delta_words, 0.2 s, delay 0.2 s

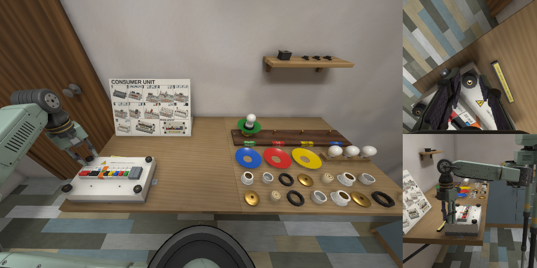R -457 431 341, 0 100 0, 57 0 82, 34. Base. Head 0 42. Camera 516, 0 67 74, 100 0 0

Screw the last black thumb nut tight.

R right 0 ccw 52 B500500500
